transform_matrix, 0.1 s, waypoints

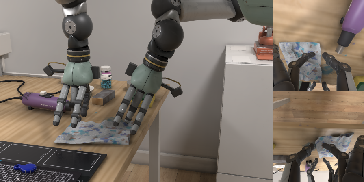R 350 243 34, 24 33 -91, -79 61 2, 20, tips 0 -20 145, 23 102 130, 0 18 146, -23 103 129. L 432 349 33, -2 3 -100, 73 -68 -3, 20, tips 0 19 145, 23 -103 129, 0 -18 147, -23 -102 129. Camera -371 639 366, 82 -48 -31, -50 -86 -1
right matrix: -0.565 -0.789 0.241 0.350 -0.715 0.614 0.333 0.243 -0.411 0.016 -0.912 0.034; gripper: 0.020; thumb: 0.000 -0.020 0.145; index: 0.023 0.102 0.130; middle: 0.000 0.018 0.146; ring: -0.023 0.103 0.129
left matrix: 0.680 0.733 -0.019 0.432 0.734 -0.679 0.027 0.349 0.007 -0.032 -0.999 0.033; gripper: 0.020; thumb: 0.000 0.019 0.145; index: 0.023 -0.103 0.129; middle: 0.000 -0.018 0.147; ring: -0.023 -0.102 0.129

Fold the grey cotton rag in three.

right matrix: -0.565 -0.791 0.235 0.355 -0.714 0.611 0.341 0.242 -0.414 0.025 -0.910 0.033; gripper: 0.021; index: 0.023 0.103 0.128; ring: -0.023 0.102 0.130
left matrix: 0.660 0.751 0.000 0.433 0.749 -0.659 0.069 0.351 0.052 -0.046 -0.998 0.029; gripper: 0.019; index: 0.023 -0.102 0.129; ring: -0.023 -0.101 0.130
